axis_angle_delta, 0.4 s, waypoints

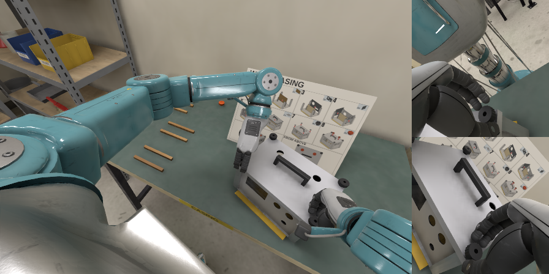R 381 -52 1006, 0 0 -100, 98 22 0, 30, tips 15 24 124, 24 69 125, 6 69 125. L 422 169 1006, 0 0 -100, 92 39 0, 30, tips 16 -24 124, 24 -69 125, 6 -69 125. Base. Head 39 47. Camera 106 50 1442, 54 43 -73, 63 -78 0

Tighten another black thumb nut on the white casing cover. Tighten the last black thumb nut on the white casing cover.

right position: -0.1 0.1 0.0; rotation: -0.01 0.01 1.00 39.6; gripper: 2.5; thumb: 0.0 0.3 0.0; index: 0.0 -0.2 0.0; middle: 0.0 -0.2 0.0
left position: 0.0 -0.1 -0.1; rotation: 0.00 0.00 1.00 39.4; gripper: 2.6; thumb: 0.0 -0.2 0.0; index: 0.0 0.2 0.0; middle: 0.0 0.1 0.0
base: 0.0 0.0 0.0
head: -0.1 0.0
